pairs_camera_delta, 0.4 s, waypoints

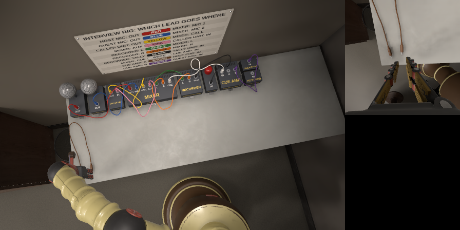R -415 292 1173, 3 28 96, 98 -19 3, 23. Base. Camera 1294, -1 -21 -98

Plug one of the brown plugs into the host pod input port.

position x=-8 y=-27 z=+55 rotation rx=-0.4 ry=-0.1 rz=+0.3 | base forward=+0 left=+0 turn_left=+0.0
